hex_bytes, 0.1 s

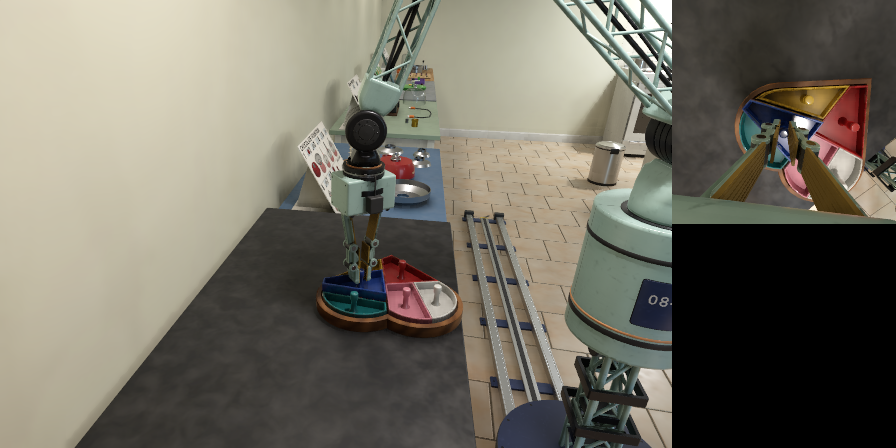R 63 559 962, 0 100 0, 89 0 45, 16. Base. Camera 646, 1 42 91, 100 -1 0

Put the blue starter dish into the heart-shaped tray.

8007FE80F800800800FFF800800800
